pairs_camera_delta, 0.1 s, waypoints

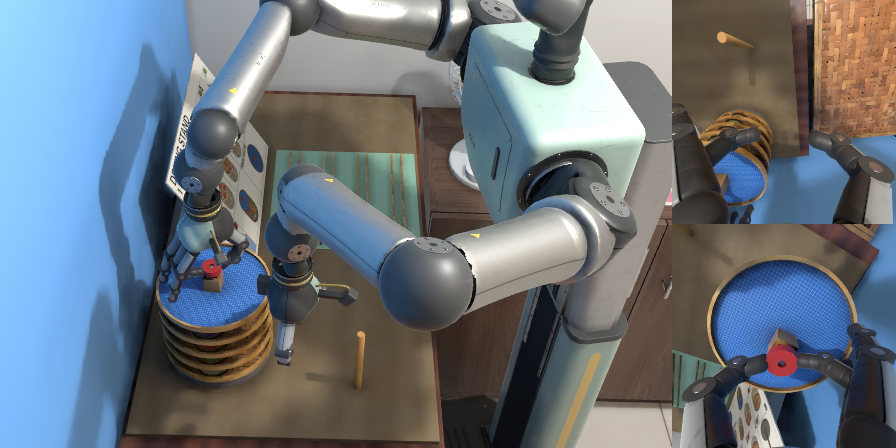R -215 81 1470, -2 71 71, -89 31 -34, 26, tips 0 -25 129, 23 77 145, 0 19 130, -23 77 145. L -67 180 1348, -3 71 71, -20 69 -70, 50, tips 0 35 131, 23 -103 129, 0 -33 132, -23 -103 129. Camera 1332, 2 -71 -71

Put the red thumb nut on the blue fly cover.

R: position x=-1 y=-1 z=+1 rotation rx=-0.2 ry=+8.5 rz=+8.5 grip=-14 thumb thumb_x=+0 thumb_y=+4 thumb_z=-2 index index_x=+0 index_y=+0 index_z=+0 middle middle_x=+0 middle_y=-6 middle_z=-3 ring ring_x=+0 ring_y=+0 ring_z=+0 | L: position x=+1 y=-1 z=+1 rotation rx=+0.5 ry=-0.3 rz=+0.4 grip=+1 thumb thumb_x=+0 thumb_y=+0 thumb_z=+0 index index_x=+0 index_y=+0 index_z=+0 middle middle_x=+0 middle_y=+0 middle_z=+0 ring ring_x=+0 ring_y=+0 ring_z=+0
